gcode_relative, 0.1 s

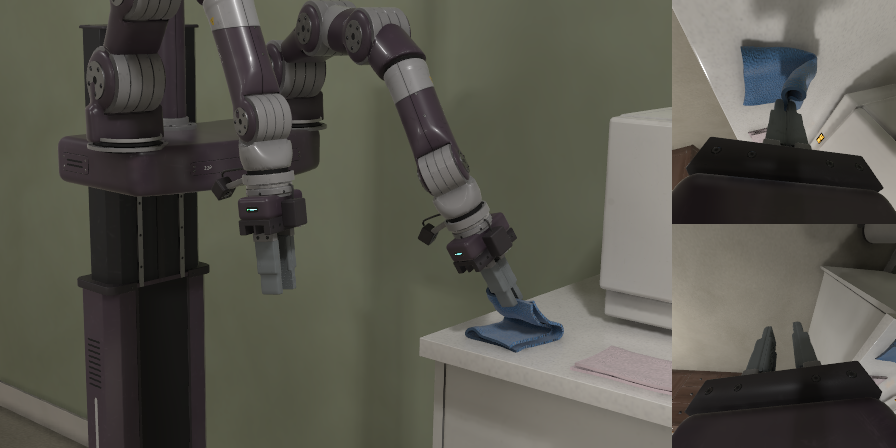R 470 -249 1045, 13 0 -99, -25 97 -3, 26. L 606 111 981, 33 36 -87, 7 91 41, 4. Camera 1507 -1272 1434, -66 72 -21, 74 68 1

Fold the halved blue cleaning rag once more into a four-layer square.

T2 G91 G1 X0.2 Y0.5 Z0.0 A0.0 B0.0 C0.0 S0.0
